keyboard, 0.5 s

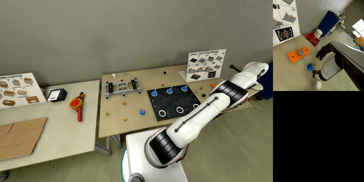R 858 620 537, -1 100 -1, 92 1 38, 59, tips 21 26 177, 33 107 178, 9 107 178, -14 58 93, -31 55 85. Base. Camera 726, 0 78 63, 100 0 0

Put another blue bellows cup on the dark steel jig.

> d4 f19 s1
